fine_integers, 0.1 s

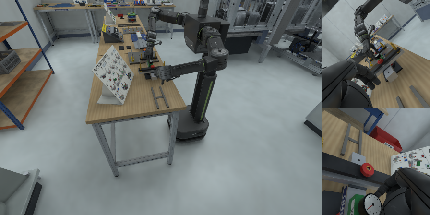R 446 -29 1015, -3 1 -100, 50 86 0, 22, tips 14 16 105, 12 62 106, 5 38 57, -8 35 52, -18 34 48. L 445 355 1070, 0 -34 -94, -1 94 -34, 52, tips 13 -7 105, 20 -71 106, 6 -72 105, -9 -34 55, -18 -33 50. Base. Camera 655 1177 1595, -19 -71 -67, -97 23 2
44600,-2859,101549,-8141,-30046,-86,2169,1353,1576,10499,1181,6241,10575,527,3770,5748,-808,3502,5172,-1830,3416,4753,44524,35519,107009,65,-30886,5428,5194,1262,-701,10471,1971,-7145,10560,579,-7166,10539,-878,-3419,5546,-1760,-3303,4978,0,0,0

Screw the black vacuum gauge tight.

44588,-2847,101553,-8148,-30044,-65,2574,895,1275,10499,1630,6443,10576,526,3770,5720,-809,3500,5124,-1817,3417,4766,44528,35532,106996,65,-30887,5422,5211,1272,-665,10470,1970,-7162,10560,578,-7183,10541,-879,-3424,5551,-1740,-3302,4985,-7,-6,-4
